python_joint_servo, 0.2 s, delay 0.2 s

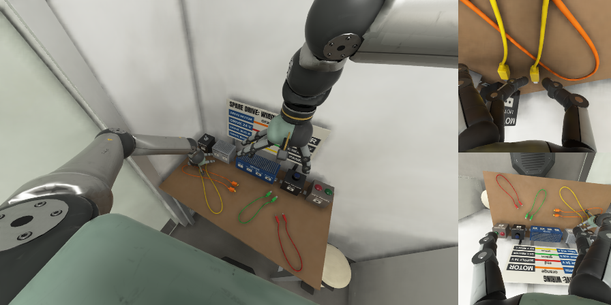R joints 123 15 -92 111 -84 32 97, 412 -6 482, 0 0 -100, 0 100 0, 126, tips 0 -76 145, 23 103 129, 0 74 147, -23 103 129. L joints 63 46 -103 73 -39 -37 63, 608 424 29, 38 33 -86, -66 75 0, 22, tips 0 21 144, 23 -102 130, 0 -18 146, -23 -102 129. Torso joints 911. Base. Camera 129 29 814, 61 23 -76, 35 -94 0
right.servo_j([2.149, 0.259, -1.612, 1.940, -1.462, 0.558, 1.700])
right.gripper.move(0.126)
right.move_thumb(0.000, -0.076, 0.145)
right.move_index(0.023, 0.103, 0.129)
right.move_middle(0.000, 0.074, 0.147)
right.move_ring(-0.023, 0.103, 0.129)
left.servo_j([1.096, 0.796, -1.806, 1.281, -0.685, -0.647, 1.097])
left.gripper.move(0.022)
left.move_thumb(0.000, 0.021, 0.144)
left.move_index(0.023, -0.102, 0.130)
left.move_middle(0.000, -0.018, 0.146)
left.move_ring(-0.023, -0.102, 0.129)
torso.move(0.911)
base.move(0.000, 0.000, 0.000)

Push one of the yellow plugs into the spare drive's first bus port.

right.move_thumb(0.000, -0.075, 0.145)
left.servo_j([1.079, 0.781, -1.811, 1.254, -0.658, -0.642, 1.085])
left.gripper.move(0.013)
left.move_thumb(0.000, 0.017, 0.145)
left.move_index(0.023, -0.103, 0.129)
left.move_middle(0.000, -0.012, 0.147)
left.move_ring(-0.023, -0.103, 0.129)
